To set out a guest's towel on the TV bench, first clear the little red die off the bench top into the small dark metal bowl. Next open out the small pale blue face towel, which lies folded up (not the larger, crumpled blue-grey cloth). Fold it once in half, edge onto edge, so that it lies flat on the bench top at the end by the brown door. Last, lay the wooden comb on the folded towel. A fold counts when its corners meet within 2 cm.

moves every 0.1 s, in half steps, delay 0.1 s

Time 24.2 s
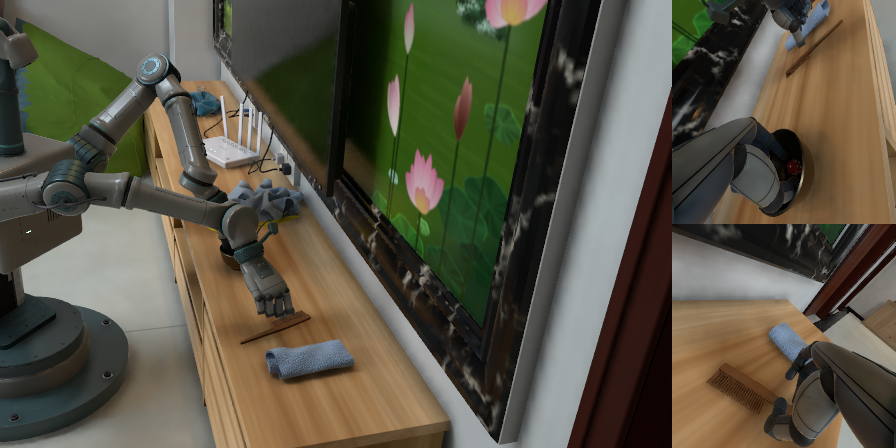C526 R485712570510599508564500423012t518526603i518569605m506536587r491531578l481533570e378648575 L456714637509598519411500545011t515473622i515429623m507465579r492470574l483469565e393623705

Lt500503500i500501500m500499503
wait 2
R500502500 L499498498m500500501
R499508498 L500482496
R498514497 L502462492t501500500
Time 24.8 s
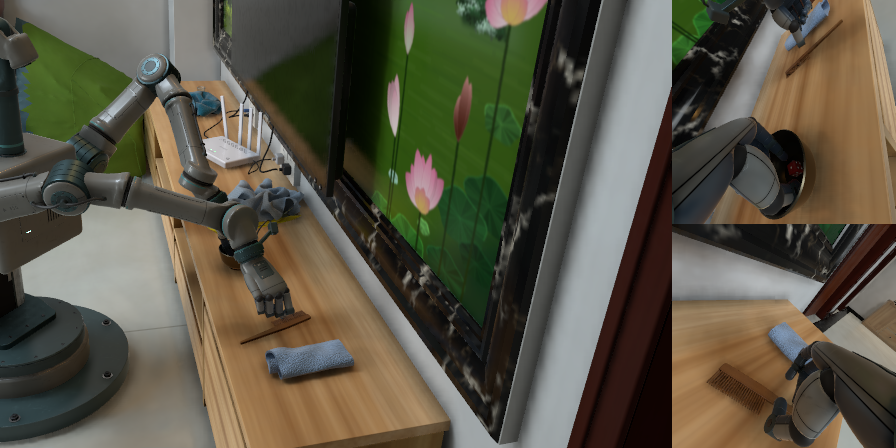C526 R485712570510599508564500423012t518526603i518569605m506536587r491531578l481533570e378648575 L455713636509598519411500545014t515476622i515430623m507465582r492469576l483469567e393622705

R497518495 L505444490500506500500t500499500m500500502l500499501
R495522496 L509432487500512500500r499500501l500499502
R497522499 L511436488500514500500i500499500m500499503r499500502l500499502
R499518498 L511448491500512500500l500499502
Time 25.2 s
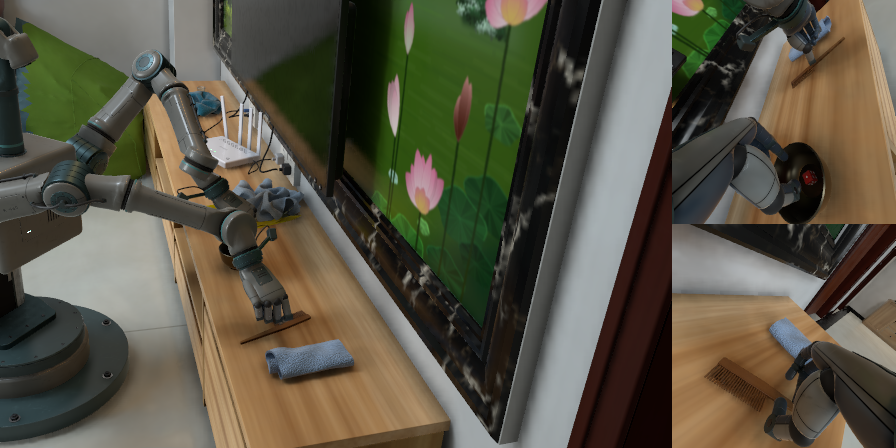C526 R484717569510599508564500423012t518526603i518569605m506536587r491531578l481533570e378649575 L457701634511598518414500550013t515475622i515430623m507465584r491469577l482468568e389621707

R500514500 L508462495500508500500l500499502
R500510500 L505476497500506500500
L503488498m499500501
Ll500500501
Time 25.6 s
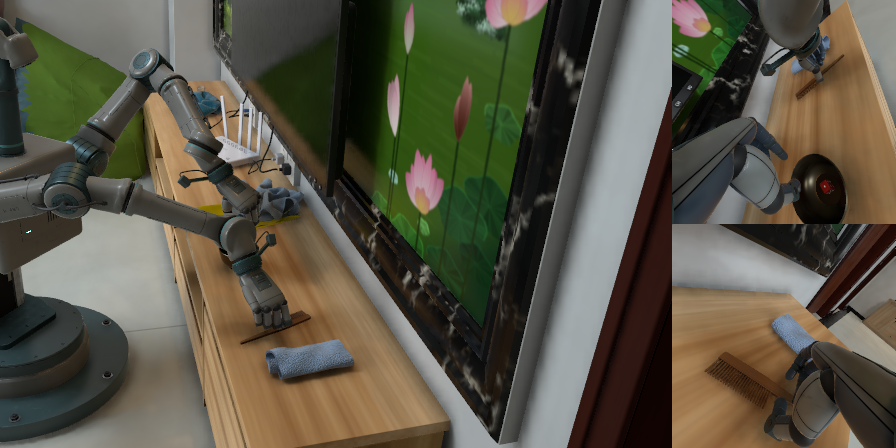C526 R484719569510599508564500423012t518526603i518569605m506536587r491531578l481533570e378650575 L459693633512598518417500555014t515475622i515429623m507464586r491469578l482468570e388621709

hold
hold
R500504500
R500508500
R500510500
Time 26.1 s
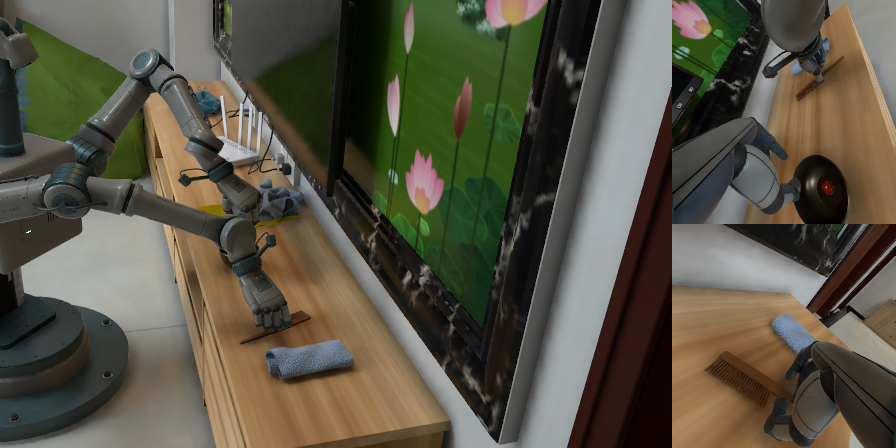C526 R484720569510599508564500423012t518526603i518569605m506536587r491531578l481533570e379650575 L459693633512598518417500555014t515475622i515429623m506464587r491469578l482468570e388621709

R500510500
R500512500e504508491
R501512502e503510489
R502512499e503510493
